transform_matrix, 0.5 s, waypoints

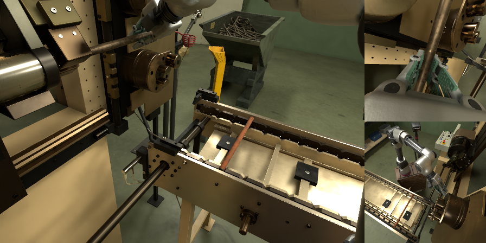R 889 187 1312, 68 42 -60, -43 -43 -79, 17. Camera 197 264 1486, 79 -26 -55, -27 -96 6
matrix: 0.592 -0.430 0.682 0.889 -0.798 -0.432 0.421 0.187 0.113 -0.793 -0.599 1.312; gripper: 0.017

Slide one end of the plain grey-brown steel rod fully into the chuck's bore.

matrix: 0.598 -0.430 0.676 0.812 -0.794 -0.434 0.426 0.265 0.110 -0.791 -0.601 1.313; gripper: 0.000
